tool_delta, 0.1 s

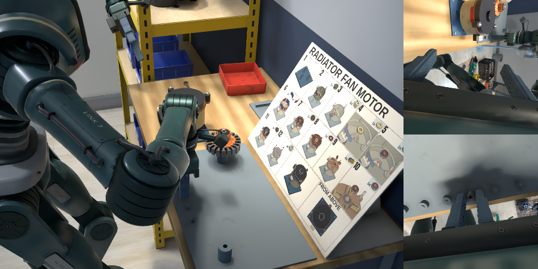R -38 681 758, 0 100 -1, 27 -1 -96, 18. L -182 532 1179, 41 59 -70, -5 -75 -66, 110. Base. Camera 711, 0 57 82, 100 -1 0

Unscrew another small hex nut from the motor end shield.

R500500491500500500500 L500499499 B500500500
